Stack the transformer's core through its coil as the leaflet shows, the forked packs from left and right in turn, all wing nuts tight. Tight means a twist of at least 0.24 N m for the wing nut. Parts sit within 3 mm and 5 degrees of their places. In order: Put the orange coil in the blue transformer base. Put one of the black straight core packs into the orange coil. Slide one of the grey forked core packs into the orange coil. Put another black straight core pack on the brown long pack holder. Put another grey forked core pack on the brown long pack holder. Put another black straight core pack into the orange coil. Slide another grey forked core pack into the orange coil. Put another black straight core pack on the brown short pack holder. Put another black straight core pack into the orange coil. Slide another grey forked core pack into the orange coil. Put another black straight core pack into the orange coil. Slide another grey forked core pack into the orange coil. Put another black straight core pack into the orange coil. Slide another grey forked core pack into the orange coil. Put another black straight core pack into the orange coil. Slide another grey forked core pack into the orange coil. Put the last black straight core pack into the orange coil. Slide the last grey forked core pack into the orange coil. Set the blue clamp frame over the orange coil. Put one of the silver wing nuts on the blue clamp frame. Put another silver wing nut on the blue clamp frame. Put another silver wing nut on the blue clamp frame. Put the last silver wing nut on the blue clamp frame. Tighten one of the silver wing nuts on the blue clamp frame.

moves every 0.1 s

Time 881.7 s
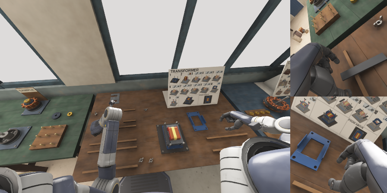C549 R618634313481598499490499600024t515520624i515574625m506544574r490541566l479539559e604605219 L433651311496600499600504508041t515494624i515419626m506456574r490460566l479461560e462633241

Lt500488500i500511500
Lt500490500i500505500
Lt500491500i500505500
Lt500501500i500504499
Lt500501500i500503500
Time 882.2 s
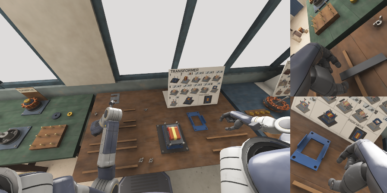C549 R618634313481598499490499600024t515520624i515574625m506544574r490541566l479539559e604605219 L433651311496600500600504508021t515479624i515430625m506456574r490460566l479461560e461633241

Lt500500499
Lt500493499i500505499m500500499r500500499l500500499
Lt500495500i499500500m500500501r500499500l500499500
Lt500498500i500503499m499500500l500500499
Lt500500501i500497501m500500501r500500501l500500501
Li500498500
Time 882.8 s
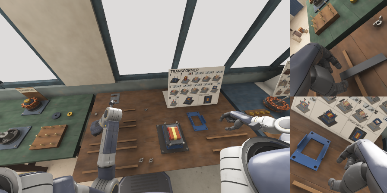C549 R618634313481598499490499600024t515520624i515574625m506544574r490541566l479539559e604605219 L433651311496600500600504508017t515477624i515433625m506457574r490459566l479461559e461633241

Lt500499500
L499502499t500499500
L499504498
L499505498
L499505499
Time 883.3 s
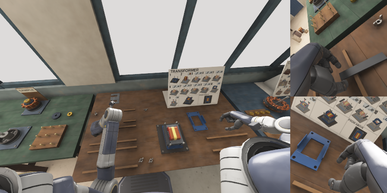C549 R618634313481598499490499600024t515520624i515574625m506544574r490541566l479539559e604605219 L433652310496600500600504508017t515476624i515431625m506456575r490460566l479461560e460633240

L498506499
L498507499
L499506499
L500505499
L500505499499500500500
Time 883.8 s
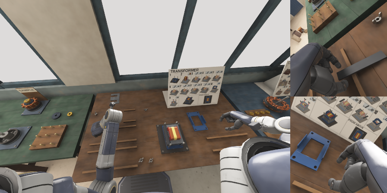C549 R618634313481598499490499600024t515520624i515574625m506544574r490541566l479539559e604605219 L433655311496600500600504508017t515476624i515431625m506456575r490460566l479461560e459633239

L499504498
hold
L499501499
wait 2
Lt500497500i500502500
Lt500495500i500504500
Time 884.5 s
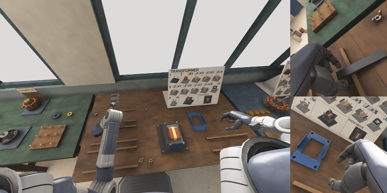C549 R618634313481598499490499600024t515520624i515574625m506544574r490541566l479539559e604605219 L433656310496600499600504508015t515474624i515432625m506456575r490460566l479461560e459633239

Lt500495500
Lt500495500i500504500
Lt500496500i500504500
Lt500496500i500504500
Lt500496500i500504500
Lt500498499i500502499l500500499
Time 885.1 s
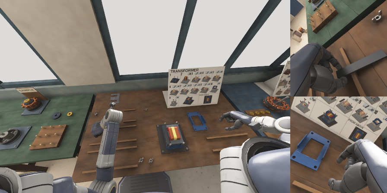C549 R618634313481598499490499600024t515520624i515574625m506544574r490541566l479539559e604605219 L433656310496600499600504508007t515468625i515437626m506456575r490460566l479461560e459633239

Lt500493498i501506498m500500498r500500498l500500498
Lt501489496i502511496m500500497r500500497l501500497
Lt501487496i502512496r500500497
Lm500500497r500500497l501500497
Lm500500497r500500497
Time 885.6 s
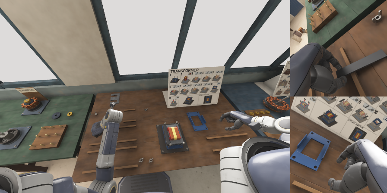C549 R618634313481598499490499600024t515520624i515574625m506544574r490541566l479539559e604605219 L433656310496600499600504508005t515467624i516438625m507456571r490460563l479461556e459633239

Lm500500497r500500497l500500498
Lm500500497r500500497l500500498
hold
L500499499m500500497r500499497l500499498
L500496500
L499494501m500500497l500499498
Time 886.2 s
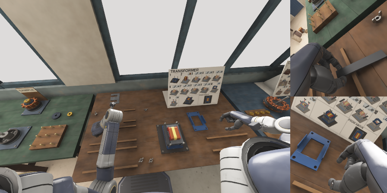C549 R618634313481598499490499600024t515520624i515574625m506544574r490541566l479539559e604605219 L433655311496600499600504508005t515467624i516438625m507456566r490459558l479460553e460633240

L499493501m500500497r499499498
L499492502
L499491503
L499492503m500499499r500498499l500499499
L500492503
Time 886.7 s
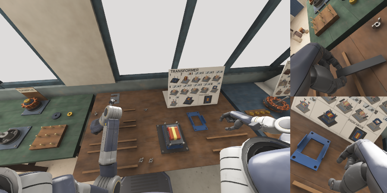C549 R618634313481598499490499600024t515520624i515574625m506544574r490541566l479539559e604605219 L433650312496600499600504508005t515467624i516438625m507456563r490458556l478459551e464632243

L499492503
L499493504
L499494504
L499494503
L499495502501501500500
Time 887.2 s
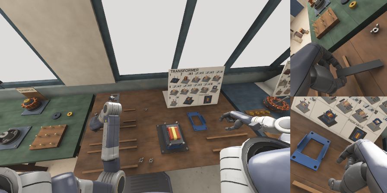C549 R618634313481598499490499600024t515520624i515574625m506544574r490541566l479539559e604605219 L432646315496600499600504508005t515467624i516438625m507455563r490457556l478459551e468631247

L499497502
hold
hold
hold
hold
L500499501
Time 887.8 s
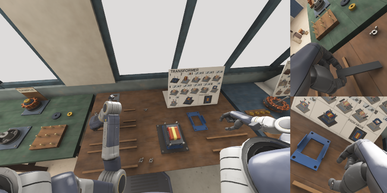C549 R618634313481598499490499600024t515520624i515574625m506544574r490541566l479539559e604605219 L432645315496600500600504507005t515467624i516438625m507455563r490457556l478459551e468631248

L500497503500499500500
L499496505
L498495506e512494511
L498494506
L499494506500500500500
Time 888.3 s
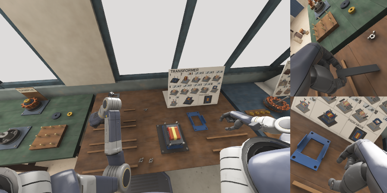C550 R617636315481598499491499600024t515520624i515574625m506544574r490541566l479539559e602607222 L431644322496600499600504508005t515467624i516438625m507455563r490457556l478459551e471631255

L499495506
L499496506e510493510
L498496506e513492510
L499496506e511492510
L499496507
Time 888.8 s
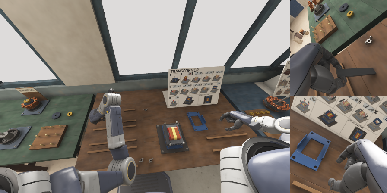C550 R617635315481598499491499600024t515520624i515574625m506544574r490541566l479539559e602607222 L430641326496600499600504508005t515467624i516438625m507455563r490457556l478459551e476627260

L499496507
L499495506
L499493504
L499493503
L499494502e509492507
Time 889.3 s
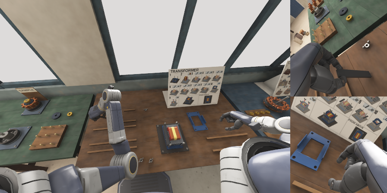C549 R618634313481598499490499600024t515520624i515574625m506544574r490541566l479539559e604605219 L432635326496600499600504508005t515467624i516438625m507455563r490457556l478459551e480623261

L499496501t502488496i501511497e511492506
L500497501e509493504
hold
L499500499
hold
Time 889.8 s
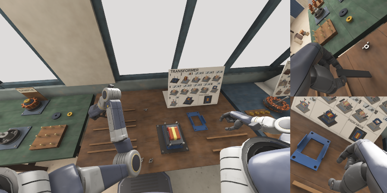C549 R618634313481598499490499600024t515520624i515574625m506544574r490541566l479539559e604605219 L432634327496600499600504508005t516466624i515437625m507455563r490457556l478459551e483620263

hold
L499500499
L499499499
L500497498500501500500
L500496498500502500500
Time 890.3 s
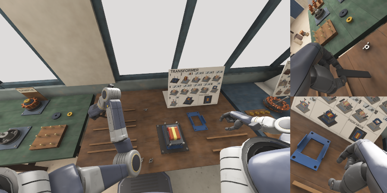C549 R618634313481598499490499600024t515520624i515574625m506544574r490541566l479539559e604605219 L432633326496600499600504507005t516466624i515437625m507455563r490457556l478459551e483620263

L501496498500504500500
L503496499500505500500
L505495499500507500500
L506494498500509500500
L506494497500511500500
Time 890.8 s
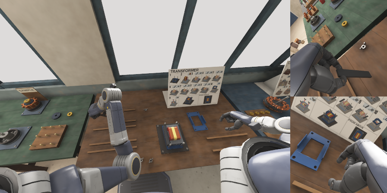C549 R618634313481598499490499600024t515520624i515574625m506544574r490541566l479539559e604605219 L434630326496600499600504494005t516466624i515437625m507455563r490457556l478459551e483621261

L507495498500513500500t501490497i502513496
L507495498501514500500
L508496498501514500500
L509497498500514500500
L509496498500514500500
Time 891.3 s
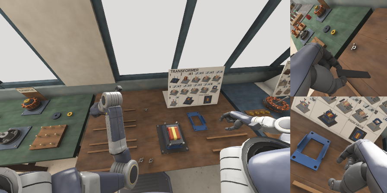C549 R618634313481598499490499600024t515520624i515574625m506544574r490541566l479539559e604605219 L439627326495600501594505468005t516467624i515438625m507455562r490457556l478459551e480624255

L509496498500515500500
L509495498501515500500
L509496498501514500500e498503493
L509496498500514500500e499502494
L509496498500515500500e498502495
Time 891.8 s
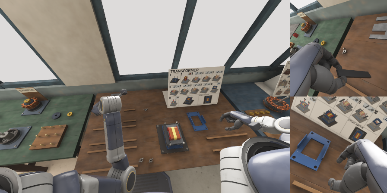C549 R618634313481598499490499600024t515520624i515574625m506544574r490541566l479539559e604605219 L445625325495600502582505443005t516467624i515438625m507455562r490457556l478459551e478627251

L510496498500515500500
L511496498500514500500
L512496497501514500500
L512496497501514500500
L513496496500515500500
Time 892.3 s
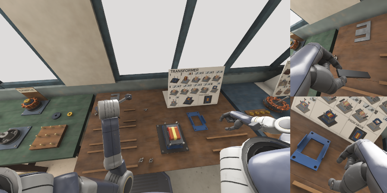C549 R618634313481598499490499600024t515520624i515574625m506544574r490541566l479539559e604605219 L452622325496600504563506422005t516467624i515438625m507455562r490457556l478459551e475628248

L515497496500515500500
L516497496500514499500
L516497496500514499500
L516497496500515500500
L516497496500515500500
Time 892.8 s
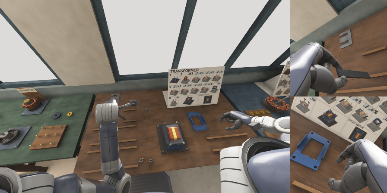C549 R618634313481598499490499600024t515520624i515574625m506544574r490541566l479539559e604605219 L461620323497600505538506408005t516467624i515438625m507455562r490457556l478459551e473629246

L515496496500514499500
L515496496500514499500
L516497496500515500500
L517497496500515500500
L517497495500514499500
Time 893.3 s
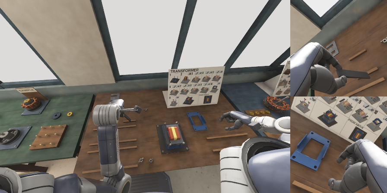C549 R618634313481598499490499600024t515520624i515574625m506544574r490541566l479539559e604605219 L470618321498600505512505401005t516467624i515438625m507455562r490457556l478459551e473629246

L517497495501514499500e507498501
L517497496501514500500e508497502
L516496497500514500500e507496504
L516496497500515499500e507495505
L514497496500513499500
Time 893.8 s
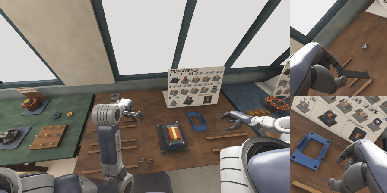C549 R618634313481598499490499600024t515520624i515574625m506544574r490541566l479539559e604605219 L480616320500600506484506401005t516467624i515438625m507455562r490457556l478459551e475628246

L512498496500511500500
L510498497500509500500
L508499498500508499500
L505500498500506499500t500490497
L503500498500504500500
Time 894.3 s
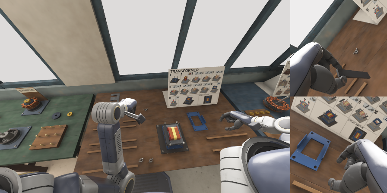C549 R618634313481598499490499600024t515520624i515574625m506544574r490541566l479539559e604605219 L485615319501600506470506405005t516467624i515438625m507455562r490457556l478459551e477628248

hold
hold
hold
L503500498500502500500
L507499497500504500500
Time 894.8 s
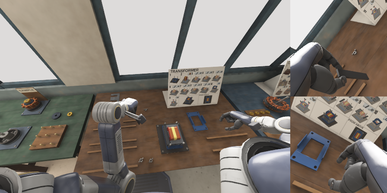C549 R618634313481598499490499600024t515520624i515574625m506544574r490541566l479539559e604605219 L486614319501600506467506406005t515467624i515438625m507455562r490457556l478459551e477627248

L511499496500506500500
L513498495500508500500
L517498493500510499500
L520498492500512499500
L521498492500513500500
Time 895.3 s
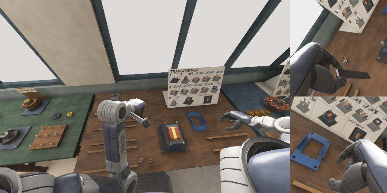C549 R618634313481598499490499600024t515520624i515574625m506544574r490541566l479539559e604605219 L496613316502600505450506413005t515467624i515438625m507455562r490457556l478459551e479627249

L521497492500513500500
L522497492500513500500
L522497492500513499500
L522497492500513499500
L521497492500513500500e512494502
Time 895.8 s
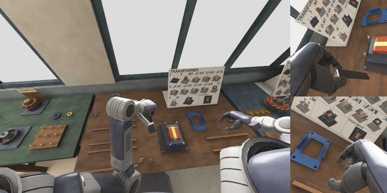C549 R618634313481598499490499600024t515520624i515574625m506544574r490541566l479539559e604605219 L508611312503600504430505428005t515467624i515438625m507455562r490457556l478459551e482625250

L522498492500513500500e512493501
L523498493500513499500
L522498493500513499500
L522497493500512500500
L522497494500512500500
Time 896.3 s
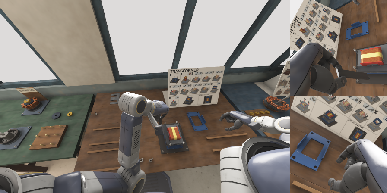C549 R618634313481598499490499600024t515520624i515574625m506544574r490541566l479539559e604605219 L521610309504600503415505447005t515467624i515438625m507455562r490457556l478459551e487622251

L522498494500511499500
L522499495500510499500
L523500495500509499500
L524500496501509499500
L523500496501508500500e511492501
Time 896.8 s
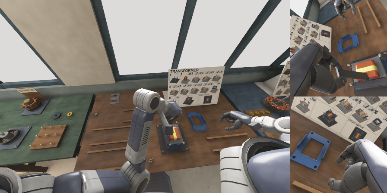C549 R618634313481598499490499600024t515520624i515574625m506544574r490541566l479539559e604605219 L534609307505600503407506464005t515467624i515438625m507455562r490457556l478459551e491619252

L522500496500508500500
L522501497500508499500
L522500497500507499500
L522500496500507500500
L522501496500507500500
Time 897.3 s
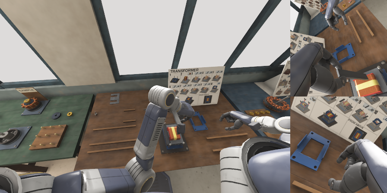C550 R616635315481598499491499600024t515520624i515574625m506544574r490541566l479539559e602607222 L546611308505600502403505478005t515467624i515438625m507455562r490457556l478459551e494617256

L521503496500507499500
L518503496500506499500
L513503497500505500500
L509504498501504500500
L506506499501502499500
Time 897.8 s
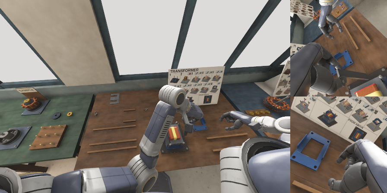C550 R616636315481598499491499600024t515520624i515574625m506544574r490541566l479539559e602607222 L554613307505600502401505488005t515467624i515438625m507455562r490457556l478459551e496614258

L503508499500501499500
L500508499
L499507499e500501496
L498507499
L499506499
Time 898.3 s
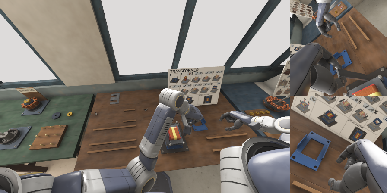C549 R618634313481598499490499600024t515520624i515574625m506544574r490541566l479539559e604605219 L556615305506600501401506488005t515467624i515438625m507455562r490457556l478459551e497614253

L499503499
L499501499
hold
hold
L499501498
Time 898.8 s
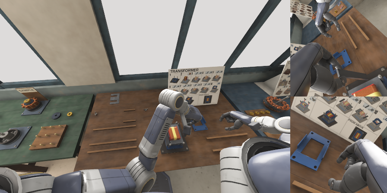C549 R618634313481598499490499600024t515520624i515574625m506544574r490541566l479539559e604605219 L556616305506600501401506488005t515467624i515438625m507455562r490457556l478459551e496614253

L498502496
L497502494
L497503493
L497504494500500501500
L497503494
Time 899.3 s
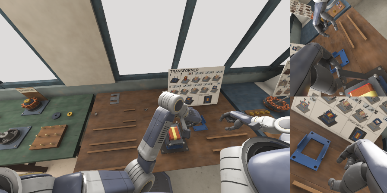C549 R618634313481598499490499600024t515520624i515574625m506544574r490541566l479539559e604605219 L555617302505600501401505488005t515467624i515438625m507455562r490457556l478459551e495616252

L497503494
L497503494
L497503494
L498502494
L498503495500499500500
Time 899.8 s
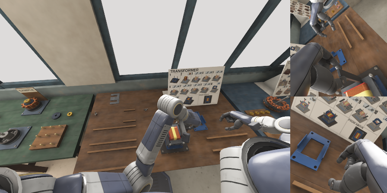C549 R618634313481598499490499600024t515520624i515574625m506544574r490541566l479539559e604605219 L554618299505600501401505488005t515467624i515438625m507455562r490457556l478459551e493617250

L497504497
L497505500
L498504503
L499503504
L499503504
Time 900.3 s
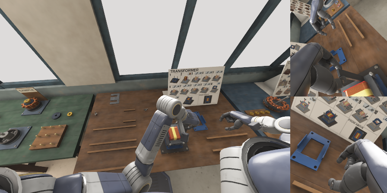C549 R618634313481598499490499600024t515520624i515574625m506544574r490541566l479539559e604605219 L554620301505600501401505487005t515467624i515438625m507455562r490457556l478459551e492618250

L499504504
L498504504
L499500497
L500500494
hold
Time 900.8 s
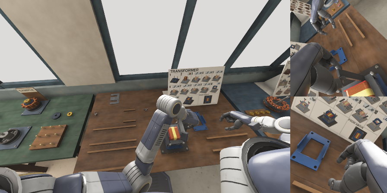C549 R618634313481598499490499600024t515520624i515574625m506544574r490541566l479539559e604605219 L554620301505600501401505487005t515467624i515438625m507455562r490457556l478459551e493618250

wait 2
Lt502490497
L499502500
L498502502
L497502504
L497503505
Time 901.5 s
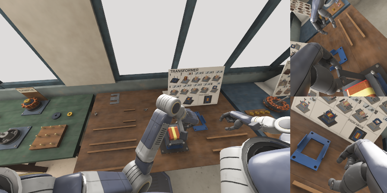C549 R618634313481598499490499600024t515520624i515574625m506544574r490541566l479539559e604605219 L553620302505600501401505487005t515467624i515438625m507455562r490457556l478459551e493618251

L497503505
L498503505
L498503504
L498503504
L499504504
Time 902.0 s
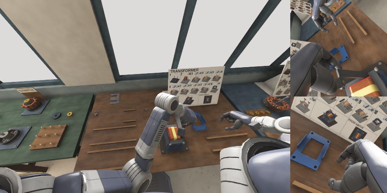C549 R618634313481598499490499600024t515520624i515574625m506544574r490541566l479539559e604605219 L553621306505600501401505487005t515467624i515438625m507455562r490457556l478459551e493617252

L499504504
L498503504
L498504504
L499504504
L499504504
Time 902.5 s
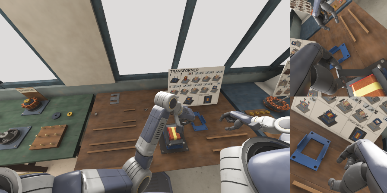C549 R618634313481598499490499600024t515520624i515574625m506544574r490541566l479539559e604605219 L552622308505600501401505487005t515467624i515438625m507455562r490457556l478459551e492617254

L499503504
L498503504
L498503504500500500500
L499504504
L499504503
